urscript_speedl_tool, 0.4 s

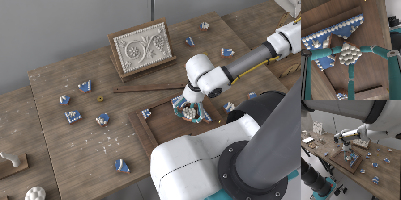R 162 930 536, 0 100 0, -41 0 -91, 49, tips 0 -30 199, 26 16 199, -26 16 199. Base. Camera 997, 0 84 55, 100 0 0

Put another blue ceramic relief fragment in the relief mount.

speedl(in_tool([0.002, 0.000, 0.036, 0.00, 0.00, 0.00]), a=5)
rq_move(206)
set_thumb([0.000, 0.000, 0.000])
set_index([0.000, 0.000, 0.000])
set_middle([0.000, 0.000, 0.000])
set_base([0.000, 0.000, 0.000])
